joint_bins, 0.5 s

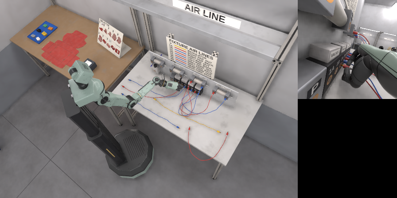R joints -21 22 65 -68 -60 106, 777 77 47, 60 -14 -79, 44 -77 47, 0, tips 24 41 128, 24 68 131, 8 54 76, -13 51 67. Torso joints 745. Base. Camera 254 -1001 1925, 9 51 -86, 90 -41 -15

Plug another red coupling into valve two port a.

128 130 125 127 128 129 0 128 130 128 129 126 127 128 128 128 128 128 128 128 128 128 128
